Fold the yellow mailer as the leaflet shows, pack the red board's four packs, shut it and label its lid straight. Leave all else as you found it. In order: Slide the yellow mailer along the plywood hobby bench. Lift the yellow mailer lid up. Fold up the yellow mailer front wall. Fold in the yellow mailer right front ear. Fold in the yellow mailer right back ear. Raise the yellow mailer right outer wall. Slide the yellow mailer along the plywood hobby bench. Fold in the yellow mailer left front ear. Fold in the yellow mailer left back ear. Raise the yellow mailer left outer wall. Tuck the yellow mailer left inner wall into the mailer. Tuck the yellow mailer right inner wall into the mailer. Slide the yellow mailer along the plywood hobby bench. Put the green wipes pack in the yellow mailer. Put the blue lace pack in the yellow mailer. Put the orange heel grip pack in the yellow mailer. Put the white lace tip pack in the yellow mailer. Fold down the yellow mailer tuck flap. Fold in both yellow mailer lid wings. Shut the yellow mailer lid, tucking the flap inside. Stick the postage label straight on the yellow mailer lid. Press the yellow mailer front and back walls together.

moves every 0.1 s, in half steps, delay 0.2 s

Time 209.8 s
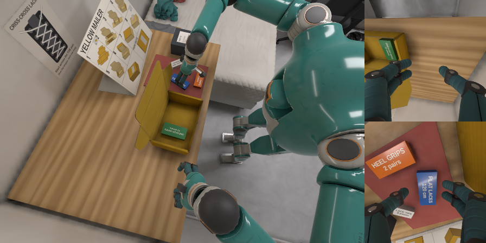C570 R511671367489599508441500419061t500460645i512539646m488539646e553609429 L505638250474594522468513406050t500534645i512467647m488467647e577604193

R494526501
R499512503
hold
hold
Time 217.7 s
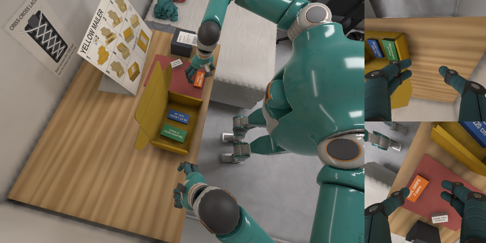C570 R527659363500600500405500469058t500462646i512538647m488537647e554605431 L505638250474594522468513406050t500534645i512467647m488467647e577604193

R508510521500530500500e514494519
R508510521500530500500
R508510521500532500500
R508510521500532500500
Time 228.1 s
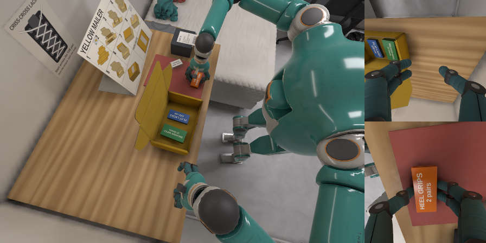C570 R527679373500600501405499531038t500472646i512528647m488528647e561613439 L505638250474594522468513406050t500534645i512467647m488467647e577604193

Rt500513496i500492498m500491498
Rt500521492i500486495m500486495
R500482500t500523491i500483495m500483494
R499460498i500482495m500482495
R500438496m500482495
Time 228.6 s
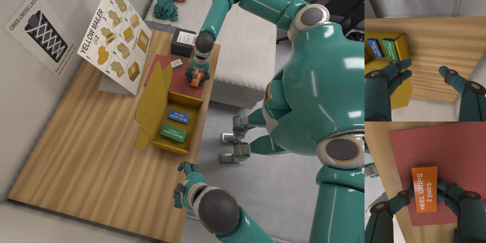C570 R527679373500600501405499531034t500475645i512526647m488526647e561613439 L505638250474594522468513406050t500534645i512467647m488467647e577604193

R500426496
R499446498i500483495
hold
hold
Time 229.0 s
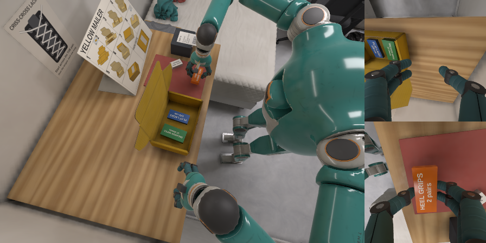C570 R527667372499600500405499531034t500475645i512526646m488526647e561607439 L505638250474594522468513406050t500534645i512467647m488467647e577604193

R499500498
hold
R495494489500488500500e492492491
R492488476500472500500
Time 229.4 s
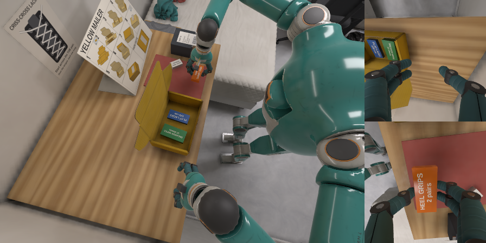C570 R527664372500600501405499531034t500475645i512526646m488526647e561606439 L505638250474594522468513406050t500534645i512467647m488467647e577604193

R489486471500466500500
R489486471500466500500
R488484470500466500500
R490486469500466500500
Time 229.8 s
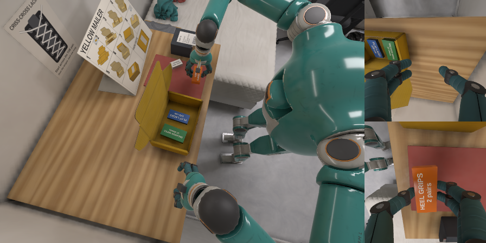C570 R525662368500600500401500514034t500475645i512526646m488526647e558605436 L505638250474594522468513406050t500534645i512467647m488467647e577604193

R490486469500466500500
R488486470500466500500
R486488466500466500500
R485488465500466500500
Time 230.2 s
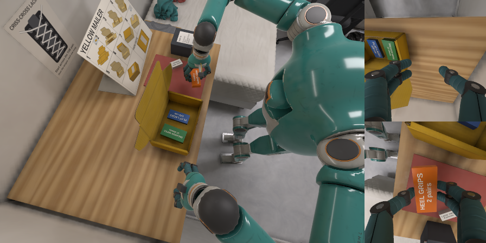C570 R523659361500600500401500488034t500475645i512526646m488526647e553605430 L505638250474594522468513406050t500534645i512467647m488467647e577604193

R487488464500466500500
R488488462500466500500
R486488459500466500500
R484490456500466500500
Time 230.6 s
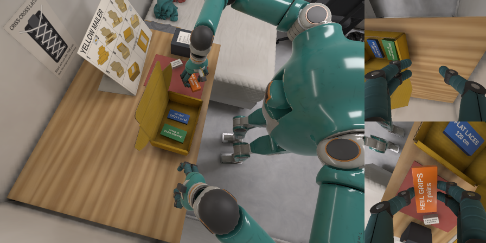C570 R520656354500600500407500463034t500475645i512526646m488526647e549605422 L505638250474594522468513406050t500534645i512467647m488467647e577604193

R483490450498466501500e480490453
R480492446498466501500
R476496439500466500500
R473500430500466500500
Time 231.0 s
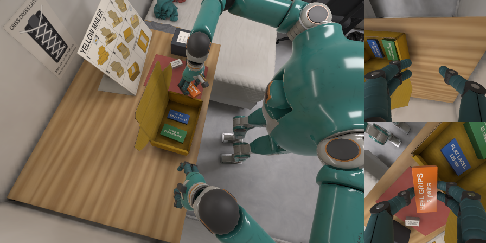C570 R516654344500600500420500440034t500475645i512526646m488526647e544603413 L505638250474594522468513406050t500534645i512467647m488467647e577604193

R469502416501466502500
R466504408501466502500
R464504405498466501500
R464504405498466501500
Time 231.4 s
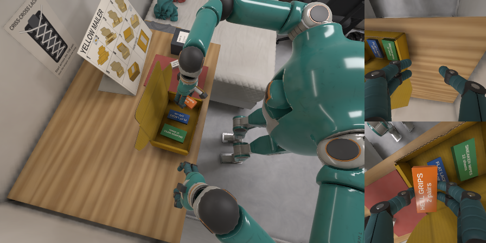C570 R510654328500600500439500421034t500475645i512526646m488526647e539603396 L505638250474594522468513406050t500534645i512467647m488467647e577604193

R463516407499468503500
R465534418499470503500
R476562447498480501500
R488580477e509534469
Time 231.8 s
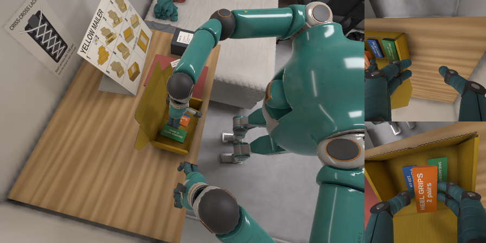C570 R503655307500600500461500408034t500475645i512526646m488526647e539603372 L505638250474594522468513406050t500534645i512467647m488467647e577604193

R495576496
R500556500
R500532500
Rt500517495i500486496m500485496
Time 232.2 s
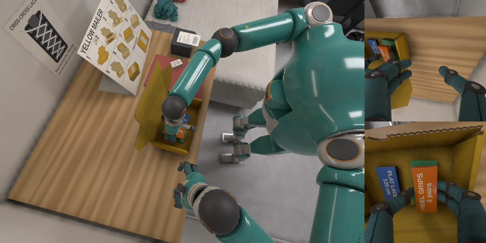C570 R499670300500600500469500405034t500475645i512526646m488526647e541610362 L505638250474594522468513406050t500534645i512467647m488467647e577604193

Rt500507499i500494499m500494499
Rt500499500i500501500m500501500
Rt500499500i500502500m500502500
Rt500498499i500503500m500503500
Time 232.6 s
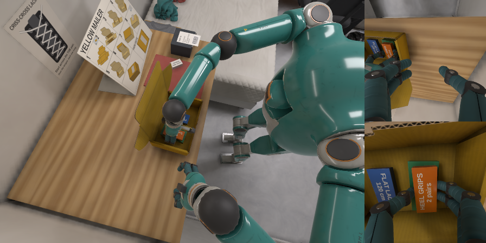C570 R499674300500600500469499405034t500475646i512526646m488526647e542612362 L505638250474594522468513406050t500534645i512467647m488467647e577604193

Rt500497500i500504500m500504500
Rt500491500i500508500m500507500
Ri500505500
hold
Rt500498500i500501500m500501500
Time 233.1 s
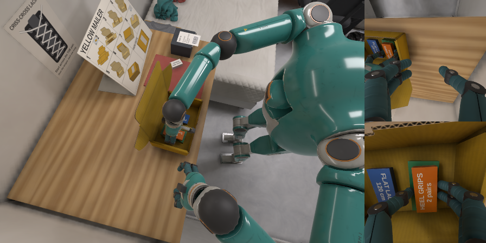C570 R499674300500600500469499405045t500469646i512532647m488531647e542612362 L505638250474594522468513406050t500534645i512467647m488467647e577604193

hold
hold
R504456500502496503500
R509412504503494508500
R513404525503492508500
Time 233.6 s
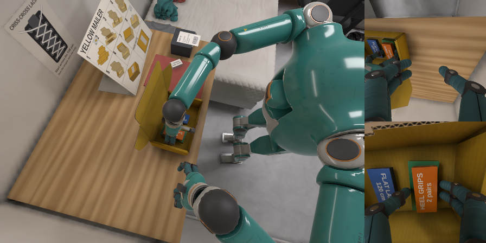C570 R499674300500600500469499405054t500464646i512535647m488535647e542612362 L505638250474594522468513406050t500534645i512467647m488467647e577604193

R518424552503488505500e487456570
R517456577501484502500e488474590
R516484594501484497500e494494603
R515498604499484494500e500504606
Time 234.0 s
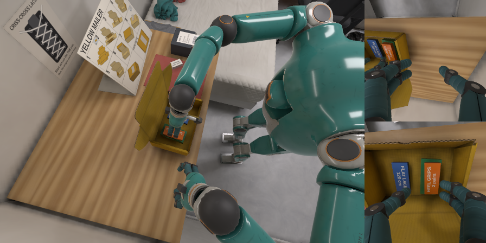C570 R502656306494600501475500403054t500464646i512535647m488535647e539602371 L505638250474594522468513406050t500534645i512467647m488467647e577604193

R515500604499482494500
R516498601501482494500
R516500601501482494500
R511502601500480496500
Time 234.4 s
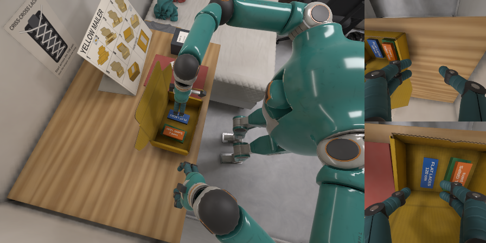C570 R506654327496600500488499401054t500464646i512535647m488535647e539602395 L505638250474594522468513406050t500534645i512467647m488467647e577604193

R506506605500480496500
R500512606502478496500e535498579
R492516604501474497500e538498573
R484522602501472497500e539504566
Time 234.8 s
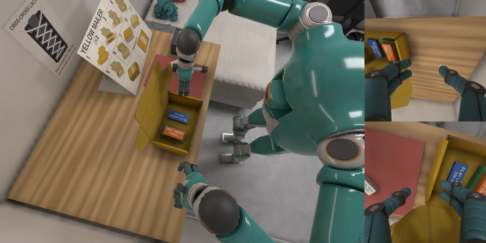C570 R508654350499600499503499400054t500464646i512535647m488535647e545603415 L505638250474594522468513406050t500534645i512467647m488467647e577604193

R479526603500472500500e537508559
R478524604501470502500e538506554
R479522603500470500500e537504548
R478522601500470500500e534502540
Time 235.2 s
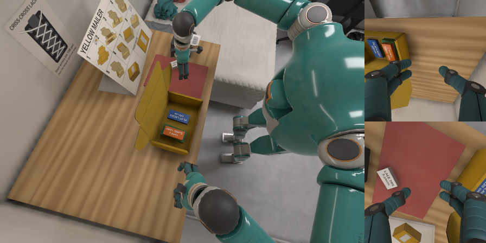C570 R506659373500600499524499403054t500464646i512535647m488535647e554604430 L505638250474594522468513406050t500534645i512467647m488467647e577604193

R481524594502472499500
R487512558501484502500
hold
hold
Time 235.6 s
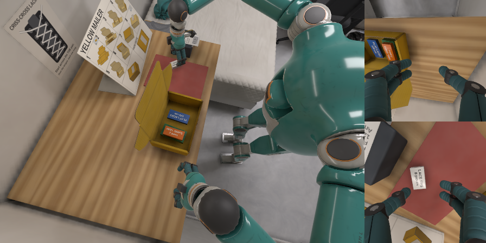C570 R501664395500600499545499410054t500464646i512535647m488535647e561605439 L505637250474594522468513406050t500534645i512467647m488467647e577603193

hold
R500500500
hold
R501524497
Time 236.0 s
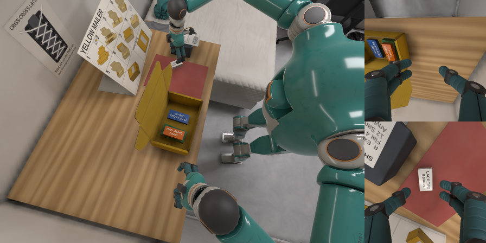C570 R501664397500600500546500411054t500464646i512535647m488535647e562605440 L505638250474594522468513406050t500534645i512467647m488467647e577604193

R505568492
R505582492
R504556495
R502526499
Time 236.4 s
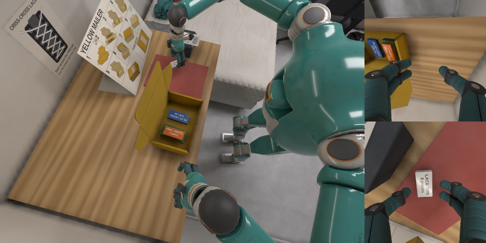C570 R501674396500600500546500411054t500464646i512535647m488535647e562608440 L505638250474594522468513406050t500534645i512467647m488467647e577604193

hold
R500502500
hold
Rt500505500i500495500m500495500
hold
Rt500505500i500495500m500495500
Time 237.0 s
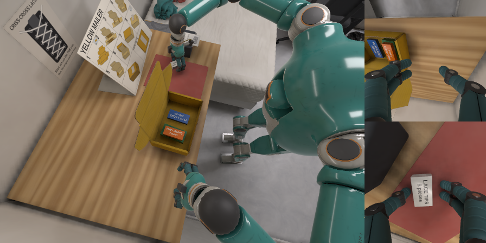C570 R501679396500600500546500411054t500464646i512535647m488535647e562612440 L505638250474594522468513406050t500534645i512467647m488467647e577604193

Rt500505500i500495500m500495500
Rt500505500i500495500m500495500
Rt500505500i500495500m500495500
Rt500505500i500495500m500494500
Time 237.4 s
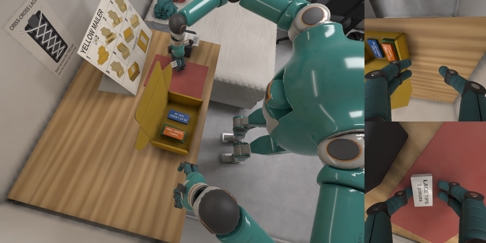C570 R502679396500600499546499411044t500470646i512530647m488531647e562612440 L505638250474594522468513406050t500534645i512467647m488467647e577604193

Rt500505500i500495500
Rt500505500i500495500m500494500
Rt500500499i500499500m500494500
Rt500502499i500498499m500498499
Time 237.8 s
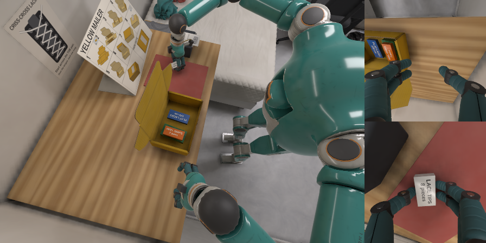C570 R502679396500600499546499411034t500475646i512525647m488528647e562612440 L505638250474594522468513406050t500534645i512467647m488467647e577604193

Rt500510497i500492498m500493498
R501490502t500518494i500487496m500487496
R503470501t500523491i500482494m500483494
R502446499
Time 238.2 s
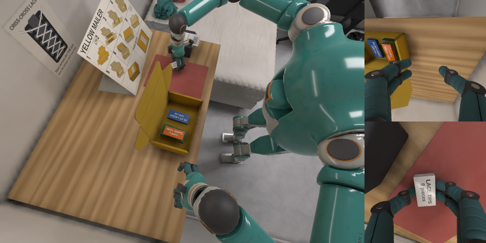C570 R502679396500600499546499411032t500476645i512525647m488525647e562612440 L505638250474594522468513406050t500534645i512467647m488467647e577604193

R500426500m500483495e499460503
R500434500
R500468500
hold
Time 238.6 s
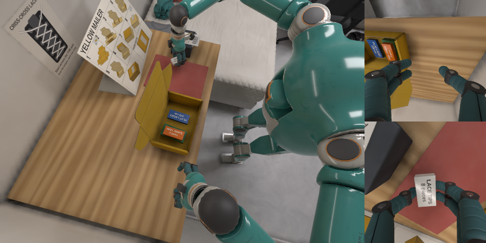C570 R502668396500600500546500411029t500478645i512524646m488524646e562607440 L505638250474594522468513406050t500534645i512467647m488467647e577604193

R500500500
hold
R504494476500506500500
R511484434500520500500
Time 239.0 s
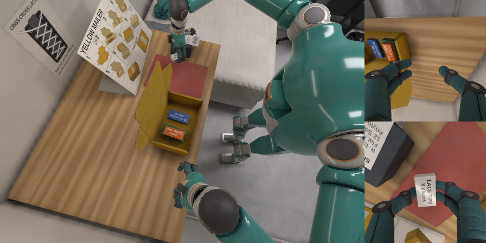C570 R502664396500600500546500411029t500478645i512524646m488524646e562605441 L505638250474594522468513406050t500534645i512467647m488467647e577604193

R518478404502530499500
R521476395502532499500
R521478395500532500500
R521476397498532501500e462490443
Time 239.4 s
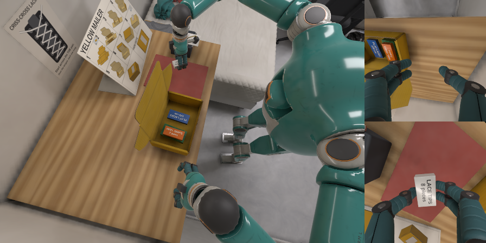C570 R505661381500600500531500405029t500478645i512524646m488524646e558604436 L505638250474594522468513406050t500534645i512467647m488467647e577604193

R518476397499532498500e461488437
R514478394499532498500e460490428
R508486396500532500500
R498486395498532501500
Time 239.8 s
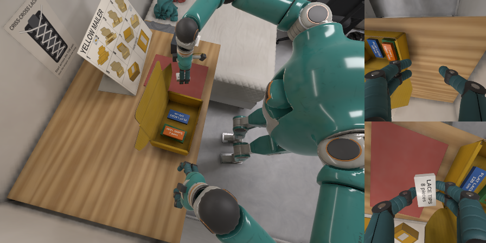C570 R509656358500600500508500400029t500478645i512524646m488524646e549603423 L505638250474594522468513406050t500534645i512467647m488467647e577603193

R493500394500532500500
R484510392500532500500
R481528406498528501500
R484550430498522501500
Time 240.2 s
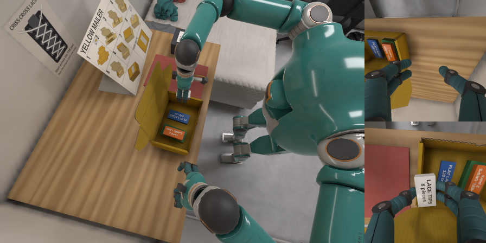C570 R508654334500600500483501401029t500478645i512524646m488524646e541602404 L505638250474594522468513406050t500534645i512467647m488467647e577604193

R490568457498514501500e497530457
R496578482e501534483
R500572496
R500558500
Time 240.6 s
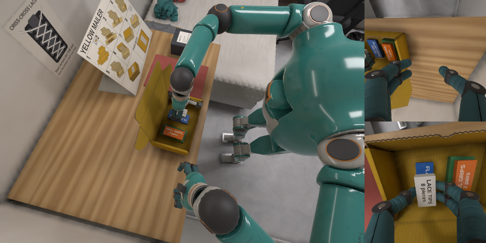C570 R505666321500600500469500405029t500478645i512524646m488524646e539607388 L505638250474594522468513406050t500534645i512467647m488467647e577604193

R498534501
R500514500
Rt500511497i500491498m500492498
Rt500500501i500500501m500499500
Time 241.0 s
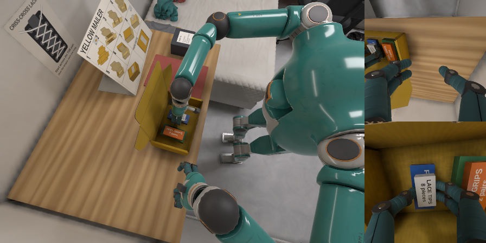C570 R505677321500600500469500405029t500478645i512524646m488524646e539614387 L505638250474594522468513406050t500534645i512467647m488467647e577604193

Rt500498500i500501500m500501500
Rt500498500i500503500m500503500
Rt500497499i500503499m500503499
Rt500491500i500508500m500508500
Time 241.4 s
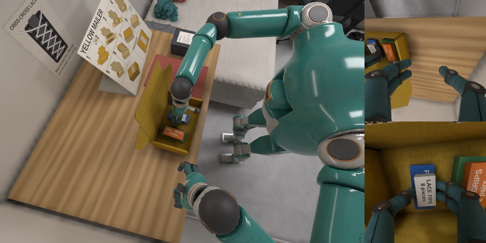C570 R505676320500600499469499405033t500476646i512526647m488526647e539614387 L505638250474594522468513406050t500534645i512467647m488467647e577604193

Rt500489500m500508500
Rt500492500m500505500
hold
hold
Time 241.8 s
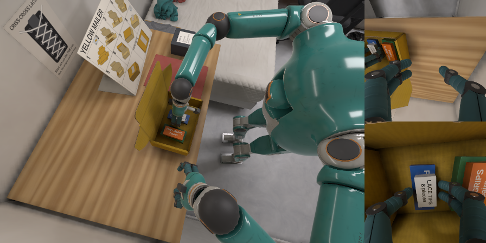C570 R505677321500600499469500405049t500467645i512533647m488533646e539614387 L505638250474594522468513406050t500534645i512467647m488467647e577604193

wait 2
R502452499502498503500 L496508517500500496500
R503406498504498510500 L491514531500500493500
R505390497502504511500 L487516536502502492500
R507398496502512511500e498438501 L487518536502502492500m500501500
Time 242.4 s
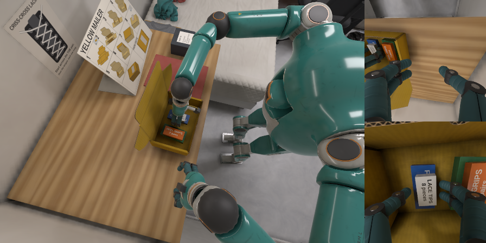C570 R505673321499600500470500405052t500465645i512534647m488534646e539612387 L505638252476594522469514406050t500534645i512467647m488467647e575605194

R510410494499522510500e500444500 L490518537500500493500t500496499i500503499m500503499
R512426493497532511500i500499500e503456501 L490518537501500494500t500498500i500502500m500502500
R511440495496536509500t500504500i500496500m500497500 L490518537501500494500t500495499i500504499m500504499
R510448494496536509500t500502500i500499500m500498500 L490518537502502492500t500500501i500500501m500500501
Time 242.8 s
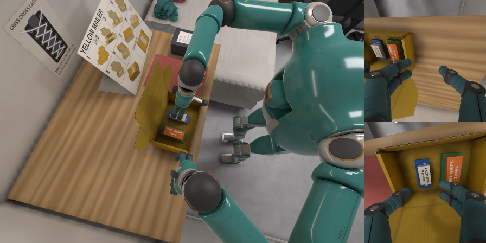C570 R507650320490600501461498408052t500465645i512534647m488534646e539599388 L502642260482596523469516406049t500534645i512467646m488468647e567610199

R507454493495536508500t500505499i500496499m500496500 L490520537502502492500
R507452493495536508500t500499500i500501500m500499500 L491518534502500492500t500501500i500499500m500499500
R507454496495538508500t500499500i500501500 L492518536500500493500t500496499i500503499m500503499
R502454496496538509500m500501500 L490516537501500494500t500499500i500501500m500501500
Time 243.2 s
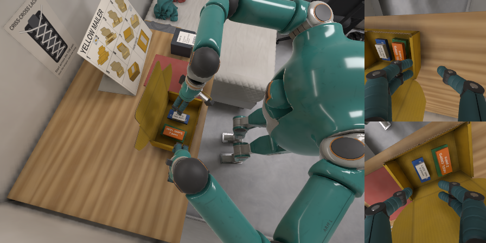C570 R508638318484599502438491422047t500468645i512531647m488532646e539592388 L500646268487596524469519407046t500532646i512469647m488469647e560613205

R496458498495536508500 L490518537501502494500t500497500i500503500m500503500
R492458498494536506500 L490518532500502493500t500501500i500501500m500501500
R483458499494536506500e508464490 L491522527500500493500
R477458500494536506500e513450490 L492524521502500496500t500501500m500499500
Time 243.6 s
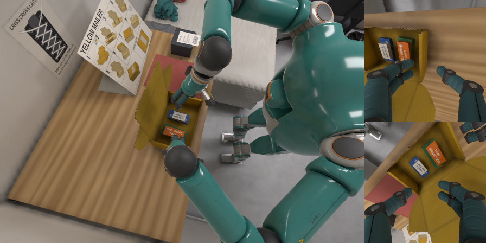C570 R509628318478598504419484443048t500467645i512532647m488532646e540587386 L498650276492597525470522407042t500530645i512470646m488471647e554616211

R470460505494536506500e511458488 L496526517502500496500
R462460507493536504500 L499526513
R458466508492536505500 L499526510
R454468505492536505500 L499526506
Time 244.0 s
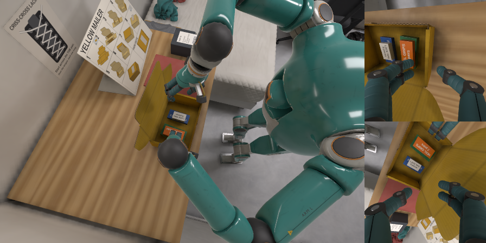C570 R504619318475597506408478468048t500467645i512532647m488532646e542578383 L497655281497597526470524408042t500530645i512471646m488471646e551619216

R452464506492536505500 L498524501500500500500
R453464508492538505500t500497500i500503500m500503500 L502524499
R453464508492536505500 L502524499
R452470506493534504500i500502500m500502500 L500524500
